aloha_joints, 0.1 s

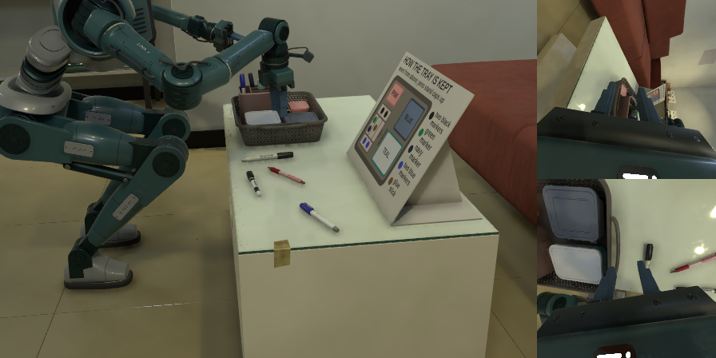R joints 55 43 -51 99 -109 98 27, 484 -212 525, 5 15 -99, 31 -94 -12, 37. L joints 110 104 -134 119 165 -13 -30, 439 352 581, 80 -51 -30, 0 -51 86, 38. Torso joints 2. Base. Camera 328 -1795 988, 7 92 -38, 100 -9 -4
[1.928, 1.812, -2.334, 2.070, 2.874, -0.220, -0.532, 0.34, 0.965, 0.754, -0.885, 1.730, -1.903, 1.717, 0.471, 0.34, 0.002, 0.000, 0.000, 0.000]

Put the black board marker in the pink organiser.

[1.929, 1.812, -2.335, 2.070, 2.874, -0.220, -0.532, 0.34, 0.986, 0.720, -0.928, 1.607, -1.918, 1.783, 0.501, 0.34, 0.002, 0.000, 0.000, 0.000]
